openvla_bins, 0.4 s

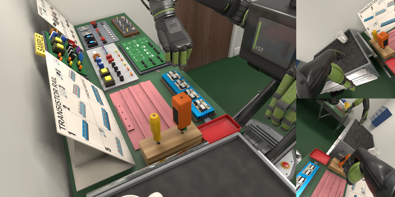R 93 -94 628, 10 73 68, 39 60 -70, 0, tips 21 44 80, 17 48 125, 6 43 75, -10 40 66, -22 38 60. L 273 8 406, 10 73 68, 87 -40 30, 96, tips 15 12 123, 21 -106 124, 4 -106 125, -13 -107 122, -28 -104 102. Base. Camera 1431, -10 -73 -68

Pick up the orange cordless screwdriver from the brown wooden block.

126 171 86 127 127 124 0 128 128 128 128 128 128 128 128 128 128 128 128 128 128 128 128 128 128 128 128 128 255 128 128 128 128 128 128 128 128 128 128 128 128 128 128 128 128 128 128
